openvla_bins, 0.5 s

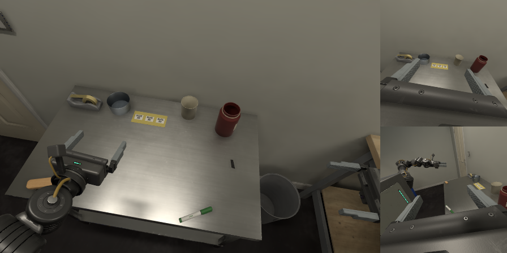R 369 150 524, -99 -13 8, 15 -79 60, 110. L -240 39 572, 15 -58 80, 97 24 -1, 110. Camera 876, 8 -56 -83

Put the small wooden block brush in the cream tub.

128 128 128 128 128 128 255 87 144 206 95 99 155 255
